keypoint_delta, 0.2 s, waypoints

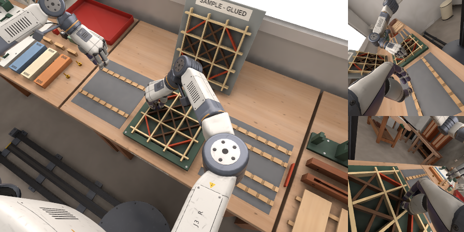R -105 707 394, -10 99 -2, -99 -10 -12, 0, tips 15 38 124, 16 54 126, 7 43 69, -10 40 61, -20 38 55. L -316 602 529, 0 100 0, -86 0 50, 17, tips 15 -31 124, 24 -62 125, 6 -62 125, -10 -40 66, -21 -39 59. Camera 740, -5 89 45, 100 5 0

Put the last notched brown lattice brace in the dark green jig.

R500502500499500500499500500t501511496i502489496m500500500r500500501l500501500 L500500500504500498496500502t500500500i500500500m500500500l500500500
